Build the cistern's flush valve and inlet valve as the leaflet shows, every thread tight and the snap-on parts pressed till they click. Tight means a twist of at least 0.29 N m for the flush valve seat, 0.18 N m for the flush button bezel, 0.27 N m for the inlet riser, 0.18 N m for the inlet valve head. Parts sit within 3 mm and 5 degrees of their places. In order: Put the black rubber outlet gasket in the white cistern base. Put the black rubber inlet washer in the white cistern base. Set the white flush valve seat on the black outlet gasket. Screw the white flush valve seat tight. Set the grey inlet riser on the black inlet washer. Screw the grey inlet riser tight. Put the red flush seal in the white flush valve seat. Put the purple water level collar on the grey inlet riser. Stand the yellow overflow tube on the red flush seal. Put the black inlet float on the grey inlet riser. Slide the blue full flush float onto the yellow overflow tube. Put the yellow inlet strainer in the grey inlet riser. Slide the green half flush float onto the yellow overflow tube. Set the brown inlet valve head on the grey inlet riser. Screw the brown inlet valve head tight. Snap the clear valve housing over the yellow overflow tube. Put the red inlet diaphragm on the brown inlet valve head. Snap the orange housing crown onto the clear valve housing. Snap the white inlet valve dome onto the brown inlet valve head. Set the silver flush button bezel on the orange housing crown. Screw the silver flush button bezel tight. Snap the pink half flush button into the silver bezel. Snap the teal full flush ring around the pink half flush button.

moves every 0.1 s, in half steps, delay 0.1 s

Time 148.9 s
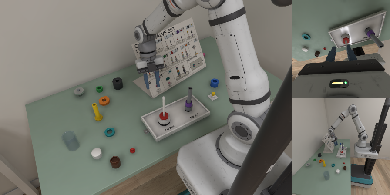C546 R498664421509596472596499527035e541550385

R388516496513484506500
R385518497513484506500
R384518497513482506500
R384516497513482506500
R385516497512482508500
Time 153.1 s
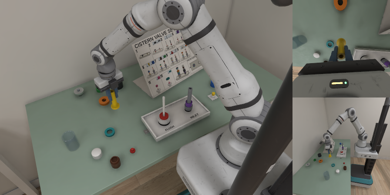C546 R459670415499600502578500563020e521558379

R604448483
R603450484
R602448484
R602448482
R602448482
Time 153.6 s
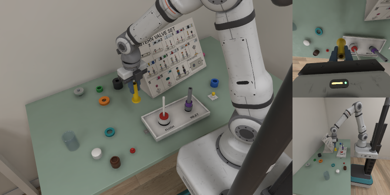C546 R485657411499600502578500563020e543544370

R602450484
R599456485
R593466485
R566492489
R535514494
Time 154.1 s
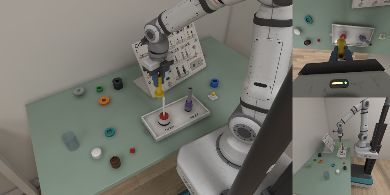C546 R509647407499600502578500563020e565537357

R511518499
hold
hold
hold
R499500502
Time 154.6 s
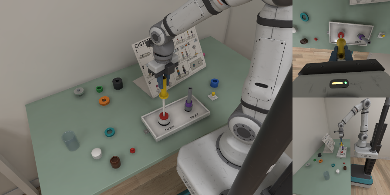C546 R512649406499600502578499563020e567537356

R499502502
R499504502
R500506500
R501510498
R503514499
